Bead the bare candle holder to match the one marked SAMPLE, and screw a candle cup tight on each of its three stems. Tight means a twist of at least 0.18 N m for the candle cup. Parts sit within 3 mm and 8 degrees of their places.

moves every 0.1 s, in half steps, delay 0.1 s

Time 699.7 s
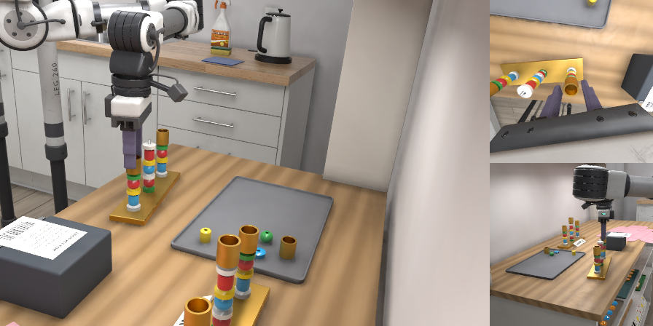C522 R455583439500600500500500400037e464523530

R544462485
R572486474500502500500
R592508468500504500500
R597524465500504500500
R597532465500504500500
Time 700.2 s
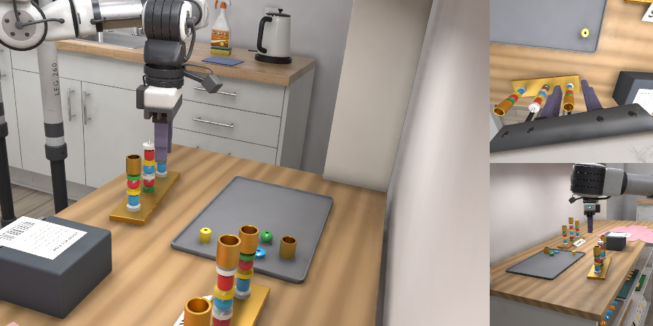C522 R474581432500600500498500400037e467522523

R595538466500506500500
R595538466499506498500
R595538466501506497500
R595538466501506497500
R595540466499506498500
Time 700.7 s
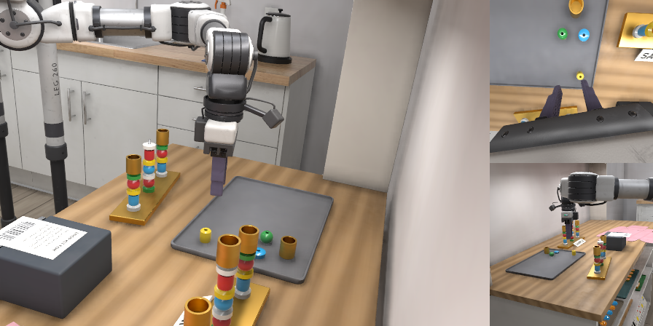C522 R500591423499600500493500400037e472528509

R595540466499506498500
R592538468499506498500
R584532470499506498500
R571528475
R551522481501504497500
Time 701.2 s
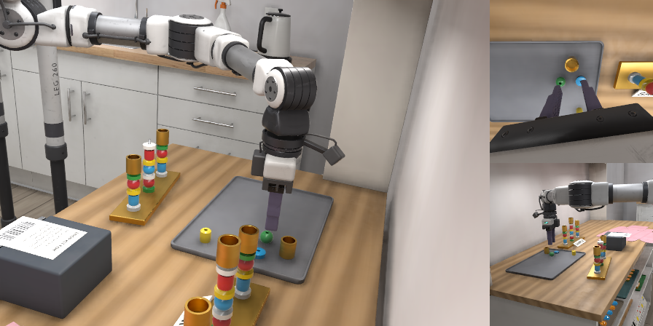C522 R523600415499600500488500401037e473534490

R534516488501504497500
R519508494499504498500
R510502497
R504500498
hold
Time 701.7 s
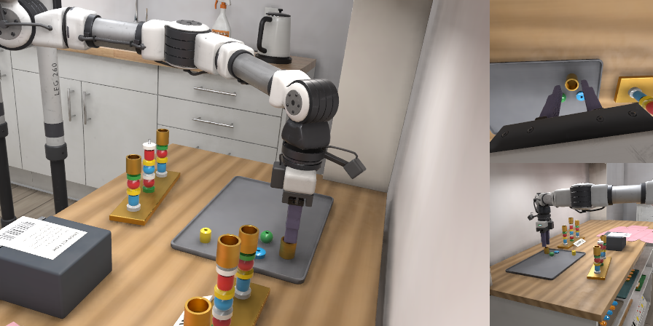C522 R528602413500600500485500401037e473536485

hold
hold
R498510501
R497522499
R497530499
R499530498
